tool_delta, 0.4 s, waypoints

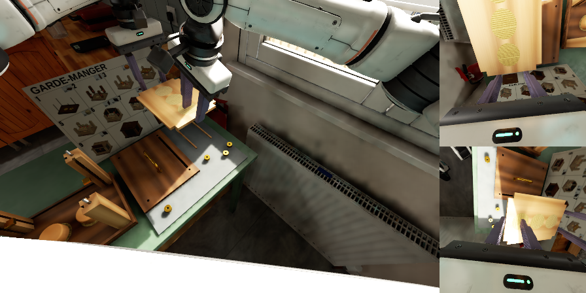R -70 286 338, -21 95 23, -66 -31 69, 44. L -216 306 489, 0 100 -1, -72 0 -69, 61. Base. Head 6 53. Camera 545, 0 80 61, 100 0 0

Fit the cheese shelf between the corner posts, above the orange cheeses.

R500507500496500500498 L509498499500502501500 B484500500 E500500
